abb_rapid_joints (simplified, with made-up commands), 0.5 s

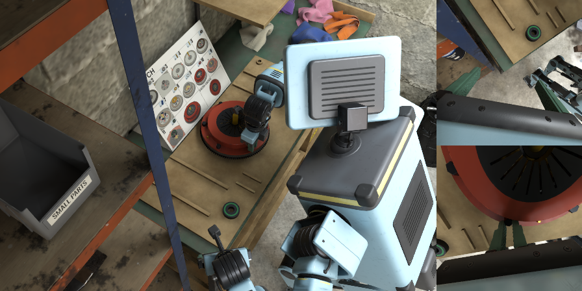R joints 134 18 -89 109 -80 91 -90, 428 -20 72, 0 0 -100, 2 -100 0, 14. L joints 149 115 -78 138 119 -93 -15, 289 398 154, 33 -35 -88, -72 -70 0, 110. Torso joints 300. Base. Camera 89 723 1237, 31 -48 -82, -84 -55 0
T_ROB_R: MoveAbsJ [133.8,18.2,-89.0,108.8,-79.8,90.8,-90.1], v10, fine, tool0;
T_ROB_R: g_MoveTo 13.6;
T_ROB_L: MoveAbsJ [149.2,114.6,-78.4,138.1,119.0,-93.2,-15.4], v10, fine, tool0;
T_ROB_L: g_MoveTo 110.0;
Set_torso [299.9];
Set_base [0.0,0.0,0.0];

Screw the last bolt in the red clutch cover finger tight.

T_ROB_R: MoveAbsJ [134.9,17.6,-90.9,108.3,-79.1,89.0,-63.7], v20, fine, tool0;
T_ROB_R: g_MoveTo 0.0;
T_ROB_L: MoveAbsJ [149.0,114.9,-78.9,138.3,118.6,-92.8,-15.6], v10, fine, tool0;
Set_torso [302.8];
